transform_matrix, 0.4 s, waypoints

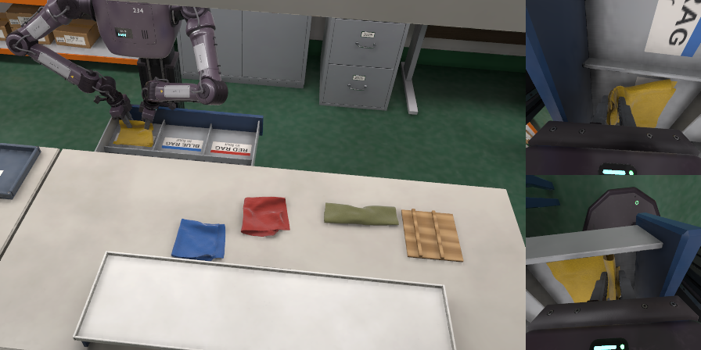R 102 -100 711, -7 27 -96, -100 0 7, 20. L 102 -21 712, -7 -27 -96, 100 0 -7, 18. Base. Camera 1710 594 2130, -69 -4 -72, -9 100 3
right matrix: -0.024 -0.997 -0.067 0.102 -0.962 0.004 0.274 -0.100 -0.273 0.071 -0.959 0.711; gripper: 0.020
left matrix: -0.018 0.998 -0.066 0.102 0.962 -0.001 -0.274 -0.021 -0.274 -0.069 -0.959 0.712; gripper: 0.018
base: 0.000 0.000 0.000

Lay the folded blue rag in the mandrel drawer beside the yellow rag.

right matrix: -0.022 -0.998 -0.063 0.096 -0.961 0.004 0.277 -0.100 -0.276 0.067 -0.959 0.711; gripper: 0.027
left matrix: -0.016 0.998 -0.062 0.096 0.960 -0.002 -0.279 -0.021 -0.279 -0.064 -0.958 0.712; gripper: 0.027
